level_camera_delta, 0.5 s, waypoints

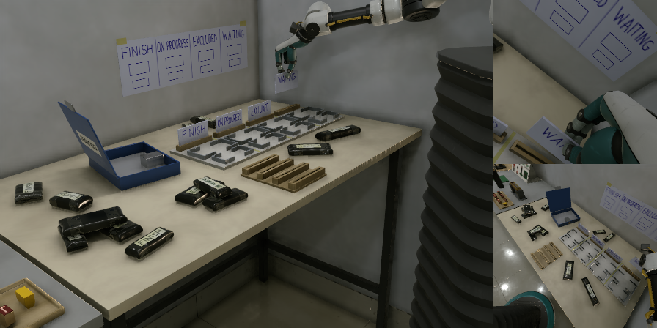R 121 334 1664, -4 100 4, -76 -6 65, 0, tips 16 38 124, 23 52 125, 8 50 125, -11 43 56, -22 42 51. Base. Camera 476, -1 37 93, 100 3 0

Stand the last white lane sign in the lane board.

R500546499500500500500t500517493i498493497m497490494r500500500l501500500 B500500500
